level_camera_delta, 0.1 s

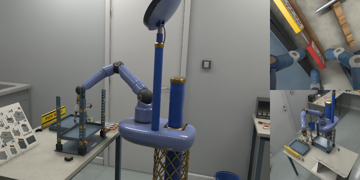R -385 681 2051, 0 100 0, 21 0 -98, 40, tips 0 -28 147, 24 14 146, -24 14 146. Base. Camera 738, 1 20 98, 100 -3 0

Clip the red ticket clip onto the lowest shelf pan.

R500509500500500500501t500500500i500500500m500500500 B500500500
